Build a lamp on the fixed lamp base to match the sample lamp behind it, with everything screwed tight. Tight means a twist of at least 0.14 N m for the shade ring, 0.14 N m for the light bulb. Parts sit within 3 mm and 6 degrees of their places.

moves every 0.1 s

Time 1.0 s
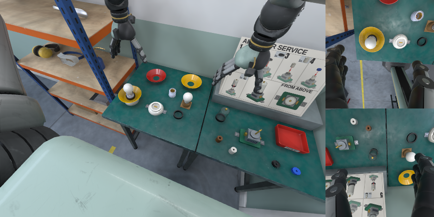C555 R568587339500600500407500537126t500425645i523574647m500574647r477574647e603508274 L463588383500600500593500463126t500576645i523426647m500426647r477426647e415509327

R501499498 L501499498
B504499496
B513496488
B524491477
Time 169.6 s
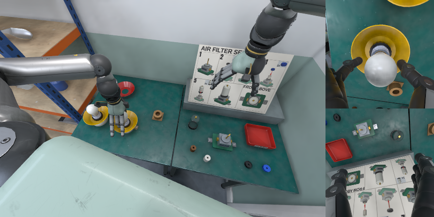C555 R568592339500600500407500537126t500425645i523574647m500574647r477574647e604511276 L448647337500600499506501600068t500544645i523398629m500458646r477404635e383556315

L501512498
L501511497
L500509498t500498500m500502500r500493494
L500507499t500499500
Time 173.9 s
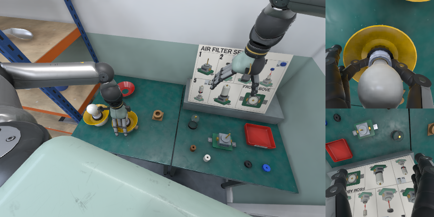C555 R568592339500600500407500537126t500425645i523574647m500574647r477574647e604512277 L449655338500600500505500600036t500528644i523422645m500475645r477422645e384559316

L500501498
L500499498
L501498498
L501498498
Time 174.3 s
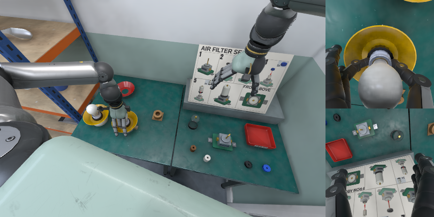C555 R568592339500600500407500537126t500425645i523574647m500574647r477574647e604511276 L449654337500600500505500600037t500529645i523422645m500475645r477422645e384559315

L500498499
hold
L501498499
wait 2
L501497499501498500500
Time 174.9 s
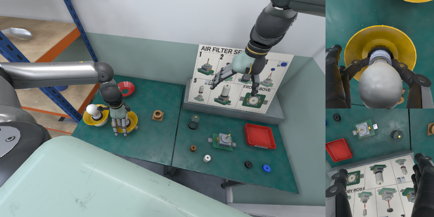C555 R568592339500600500407500537126t500425645i523574647m500574647r477574647e604511276 L449654337500600500504500600037t500529645i523422645m500475646r477422645e384559315

L501497499501497500500
L501497499500497500500
L500496499500497500500
L500496499501497500500
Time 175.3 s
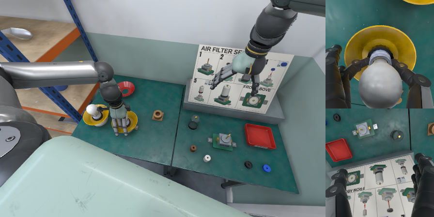C555 R568592339500600500407500537126t500425645i523574647m500574647r477574647e604511275 L449654337500600499500501600037t500529645i523422645m500475646r477422645e384558315

hold
L501497499
hold
Lt500480493m500529488
L501498499t500478493m500531487
L501499499t500483495m500524491
L501499499t500494499m500509498
Lt500501500m500500501
Lt500501500m500499500
Lt500501500
